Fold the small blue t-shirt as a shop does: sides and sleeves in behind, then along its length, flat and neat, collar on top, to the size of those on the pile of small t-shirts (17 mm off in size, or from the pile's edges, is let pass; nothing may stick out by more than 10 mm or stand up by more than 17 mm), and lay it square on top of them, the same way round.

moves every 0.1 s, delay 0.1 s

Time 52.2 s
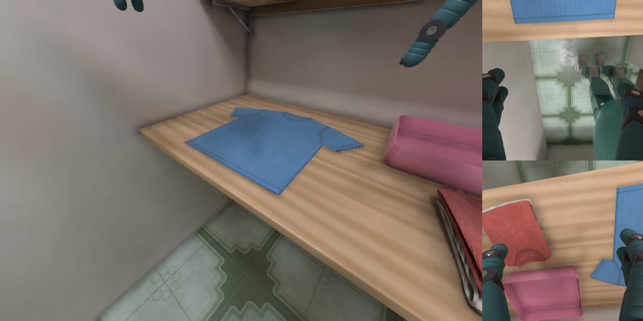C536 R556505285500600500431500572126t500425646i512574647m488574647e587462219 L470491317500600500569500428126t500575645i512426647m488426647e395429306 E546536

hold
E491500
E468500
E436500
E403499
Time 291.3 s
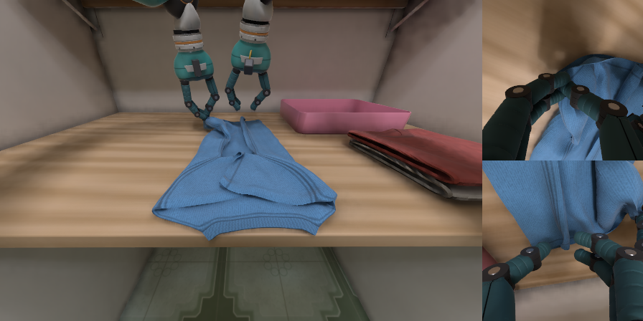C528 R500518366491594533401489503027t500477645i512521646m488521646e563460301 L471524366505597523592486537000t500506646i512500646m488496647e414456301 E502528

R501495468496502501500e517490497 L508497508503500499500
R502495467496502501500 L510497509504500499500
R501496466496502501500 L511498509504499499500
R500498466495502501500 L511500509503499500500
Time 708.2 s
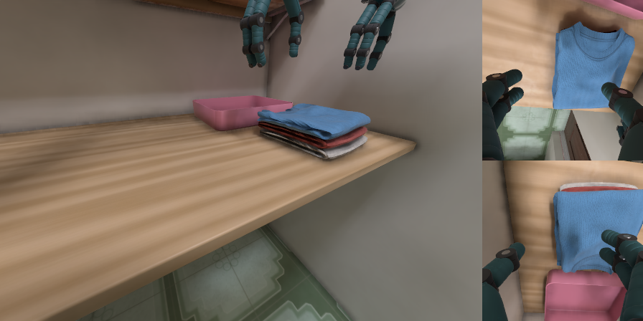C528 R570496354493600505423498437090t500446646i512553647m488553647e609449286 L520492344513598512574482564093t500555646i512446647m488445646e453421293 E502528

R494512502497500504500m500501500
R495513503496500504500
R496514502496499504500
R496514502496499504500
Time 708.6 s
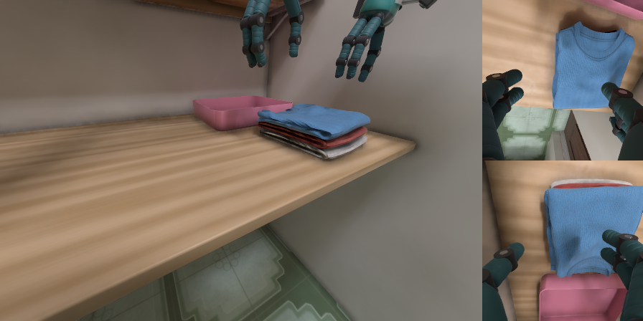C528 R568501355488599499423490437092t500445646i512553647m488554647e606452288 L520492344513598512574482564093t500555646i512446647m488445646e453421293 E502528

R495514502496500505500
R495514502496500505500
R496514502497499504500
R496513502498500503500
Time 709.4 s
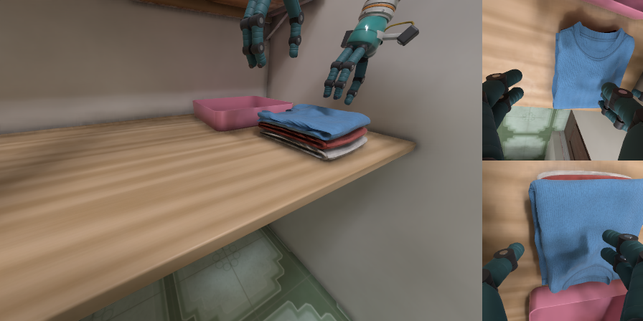C528 R565513356478597490425477437092t500445646i512553647m488554647e602459291 L520492344513598512574482564093t500555646i512446647m488445646e454421293 E502528

R497512501499500502500
R497511501499500502500
R498510500
R499511500499500501500
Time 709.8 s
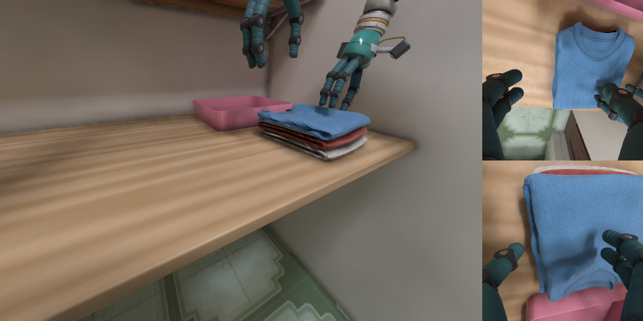C528 R563519357475596489426474438092t500445646i512553647m488554647e601463292 L520492344513598512574482564093t500555646i512446647m488445646e453421293 E502528

R499510500
R499508501
hold
hold
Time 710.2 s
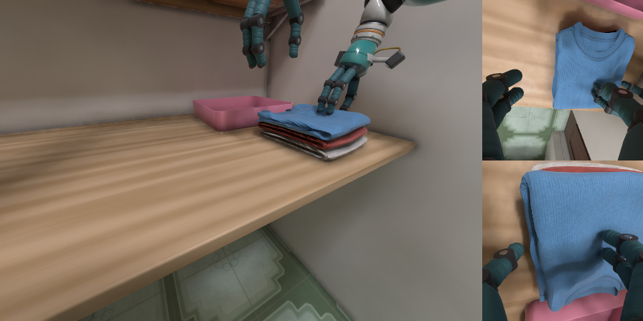C528 R563522357475596488426473438092t500445646i512553647m488554647e600465292 L520492344513598512574482564093t500555646i512446647m488445646e453421293 E502528

hold
R499500499
R497501498
R496501497
R496500495
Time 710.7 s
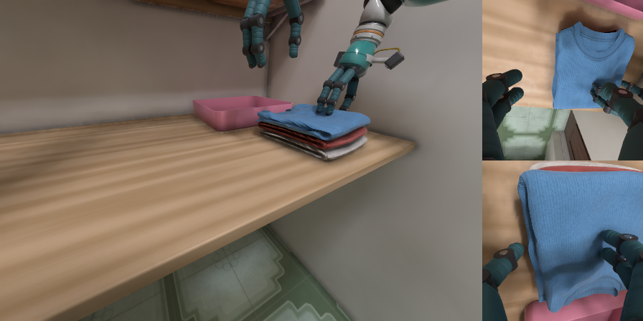C528 R562522357475596488426473438092t500445646i512553647m488554647e600465292 L520492344513598512574482564093t500555646i512446647m488445646e453421293 E502528

R495499495
R495498495
R496497496
R496495496
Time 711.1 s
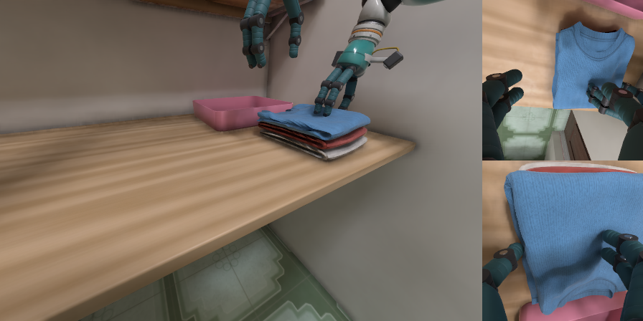C528 R560522354475596488426473438092t500445646i512553647m488554647e602465291 L520492344513598512574482564093t500555646i512446647m488445646e453421293 E502528

R495494496
R495495496
R495496496
R495495496
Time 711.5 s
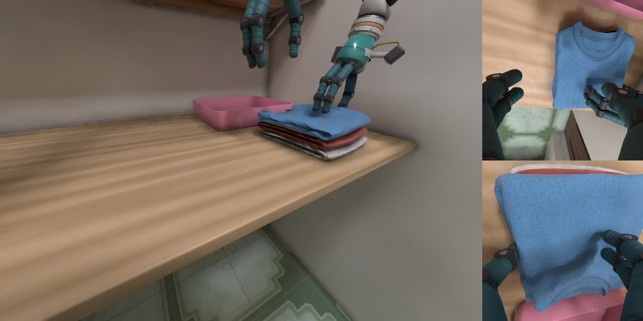C528 R558520353475596488426473438092t500445646i512553647m488554647e603464291 L520492344513598512574482564093t500555646i512446647m488445646e453421293 E502528

R496495496
R496496497
R497497498
R497497498
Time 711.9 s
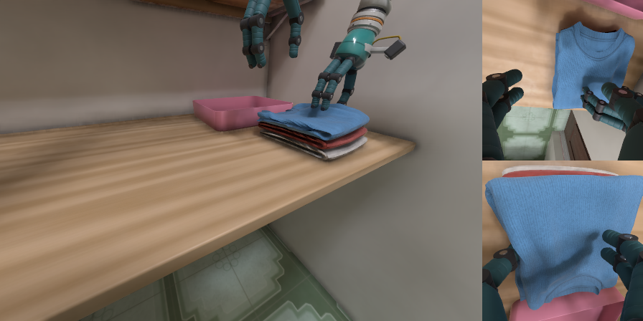C528 R556518351475596488426473438092t500445646i512553647m488554647e603463290 L520492344513598512574482564093t500555646i512446647m488445646e453421293 E502528

hold
hold
hold
hold
R502501501
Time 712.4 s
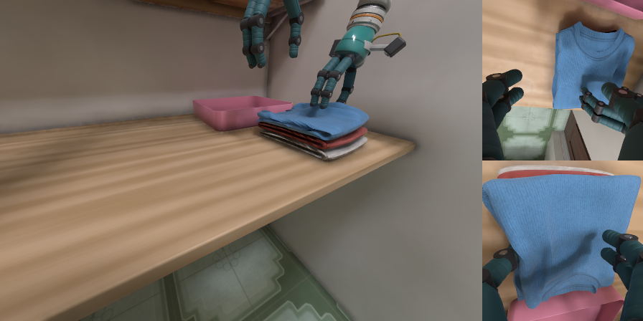C528 R556517351475596488426473438092t500445646i512553647m488554647e603463290 L520492344513598512574482564093t500555646i512446647m488445646e453421293 E502528

R503502503
R505502504
R506502505
R507501505
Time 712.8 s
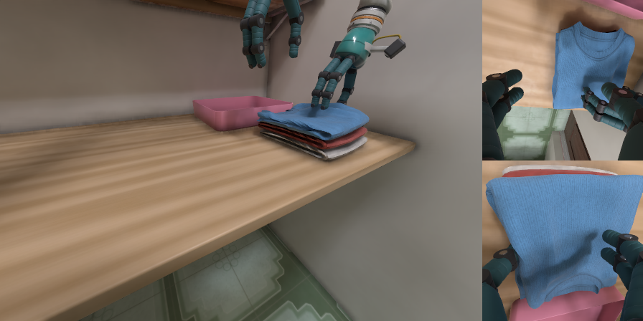C528 R557518352475596488426473438092t500445646i512553647m488554647e603463291 L520492344513598512574482564093t500555646i512446647m488445646e453421293 E502528

R507500505
R504500504
Re498497502
R500500500
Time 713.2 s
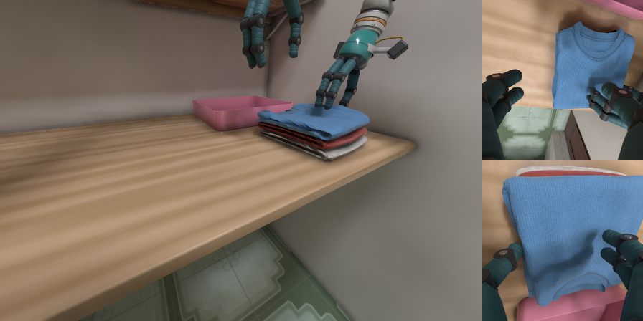C528 R560518354475596488426473438092t500445646i512553647m488554647e602464291 L520492344513598512574482564093t500555646i512446647m488445646e453421293 E502528

hold
R501500500t500505500i500496500m500496500
R505501504t500512500i500488500m500488500
R509501507
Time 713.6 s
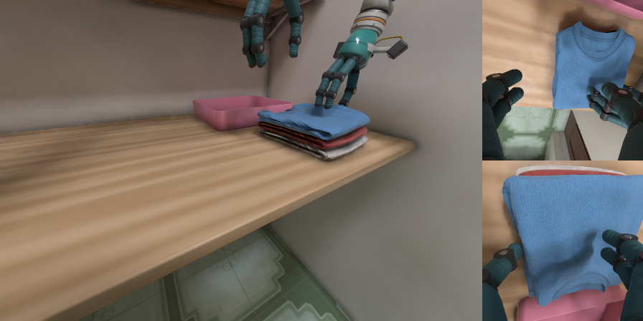C528 R560518354475596488426473438091t500446646i512553647m488553647e602463291 L520492344513598512574482564093t500555646i512446647m488445646e453421293 E502528

R511500509t500508500i500488500m500488500
R512498511t500505500i500488500m500488500
R512499510i500488500m500488500
R510500508t500505500i500488500m500488500
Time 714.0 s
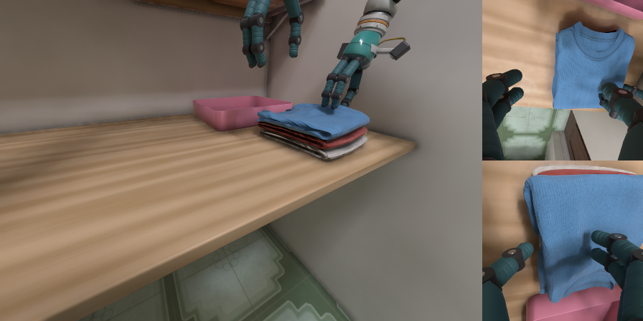C528 R564518358475596488426473438066t500457646i512539647m488539647e600463293 L520492344513598512574482564093t500555646i512446647m488445646e453421293 E502528

R508500506500500500500t500510500i500488500m500488500
R506499504t500512500i500489500m500489500
R504502502t500512500i500494500m500495500
R502505501t500509500i500499500m500499500
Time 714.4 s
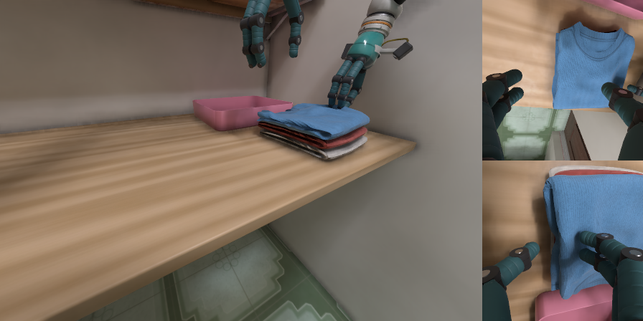C528 R568518360475596488426473438039t500468646i512524647m488524647e597463294 L520492344513598512574482564093t500555646i512446647m488445646e453421293 E502528

R501506501t500505499i500495499m500495499
R501505501t500504500i500498500m500498500
R501503501t500505498i500496499m500496499
Rt500512497i500492498m500493498
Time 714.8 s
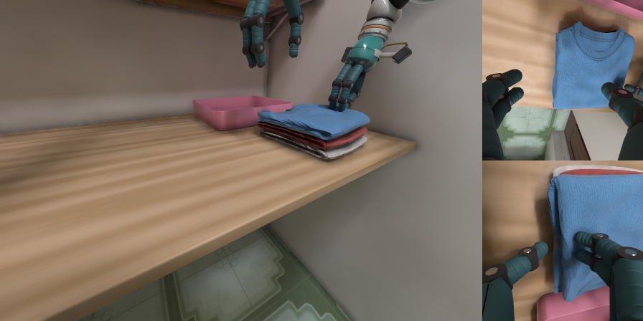C528 R569520361475596488426473438030t500474646i512521646m488521646e596464294 L520492344513598512574482564093t500555646i512446647m488445646e453421293 E502528

Rt500502500i500498500m500499500
Ri500502501m500502501
Ri500505501
hold
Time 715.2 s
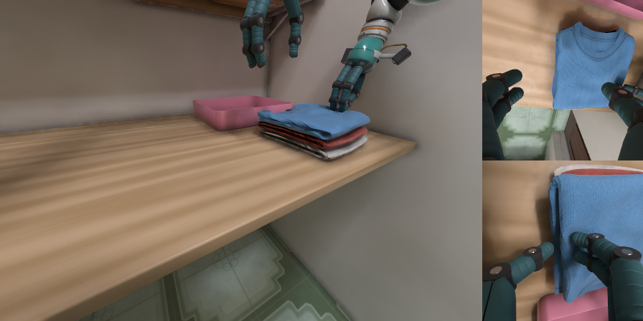C528 R569520361475596488426473438021t500480645i512518646m488519646e596464294 L520492344513598512574482564093t500555646i512446647m488445646e453421293 E502528

hold
hold
R500500500501500499500
R499500499502500498500
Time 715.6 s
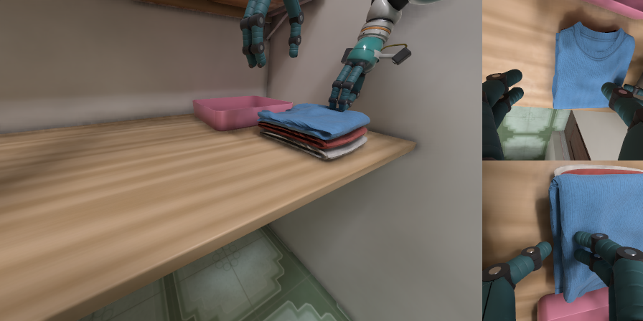C528 R569520361475596488426473438026t500478645i512521647m488521647e596464294 L520492344513598512574482564093t500555646i512446647m488445646e453421293 E502528

R499501499503500497500
R499501499503500496500
R500500500503501495500
R500499500504501495500
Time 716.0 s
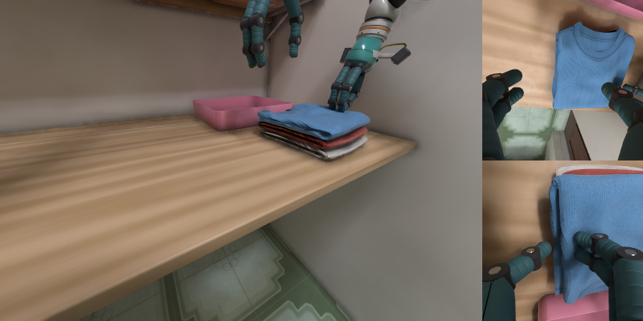C528 R568520361480598492425479437026t500478645i512521647m488521647e599464293 L520492344513598512574482564093t500555646i512446647m488445646e453421293 E502528

R499500500503500497500
R500502500
R500504500500500499500
R500505500
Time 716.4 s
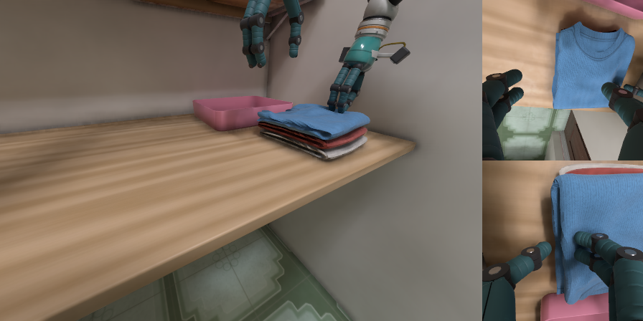C528 R569521361484599495424485437026t500478645i512521647m488521647e601463292 L520492344513598512574482564093t500555646i512446647m488445646e453421293 E502528

R499505500501500499500
R500505500
hold
hold
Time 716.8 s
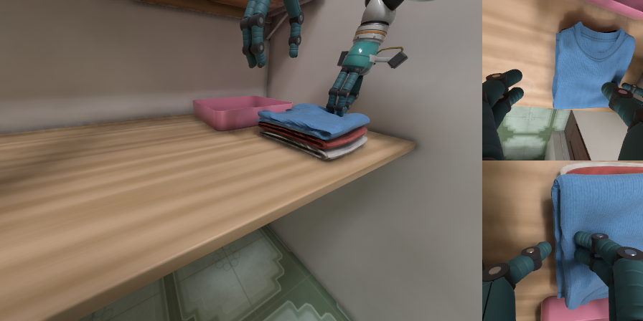C528 R568523361485599496424486437026t500478645i512521647m488521647e601464292 L520492344513598512574482564093t500555646i512446647m488445646e453421293 E502528

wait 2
R498500498t500505500i500495500m500495500
R497500497501500499500e503495498
R496499496501500498500t500505500m500495500
R495498496501500498500t500505500i500495500m500495500
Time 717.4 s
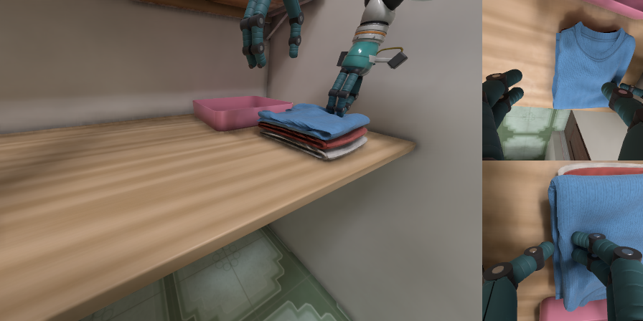C528 R568522360486599497424488437019t500482645i512518646m488517647e602463291 L520492344513598512574482564093t500555646i512446647m488445646e453421293 E502528

R496499497501501498500t500505500i500495500m500495500
R497498498502500498500t500505500i500496500m500495500
R498499498504500496500t500505500i500496500m500495500
R498499499505501494500t500505500i500496500m500495500
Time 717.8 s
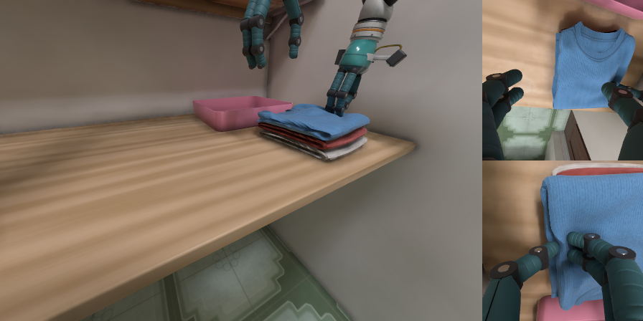C528 R566522359490599500423492437008t500487645i512512646m488512647e603462291 L520493344513598512574482564093t500555646i512446647m488445646e454421293 E502528

R498499499506501493500t500505500i500496500m500495500
R499500499506500493500t500505500i500496500m500495500
R500500500505500493500t500505500i500495500m500494500
R499500500505501493500t500506499i500495500m500494499
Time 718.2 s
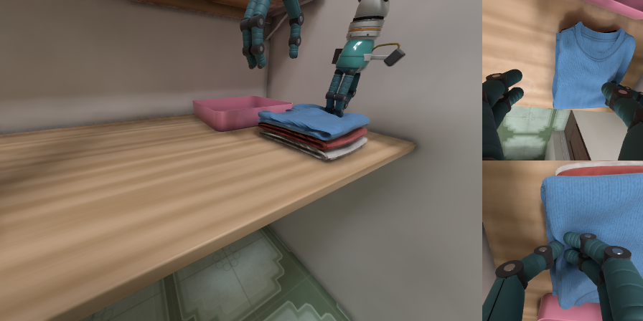C528 R566522358500600509422505437000t500492646i512509647m488508647e605460289 L520493344513598512574482564093t500555646i512446647m488445646e454421293 E502528

R499500499505501494500t500507499i500494500m500493499
R500500499505501494500t500502499i500493500m500493499
R500500499504500495500i500492499m500496499
R499501500503500496500t500509496i500493497m500492496
